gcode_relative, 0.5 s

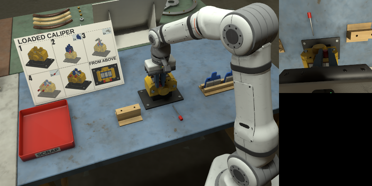R 456 -243 945, 0 0 -100, 72 70 0, 14. Base. Camera 162 482 1661, 34 -63 -70, -90 -44 -4

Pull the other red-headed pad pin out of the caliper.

G91 G1 X-12.2 Y13.3 Z-0.3 A0.0 B0.0 C0.0 S0.4
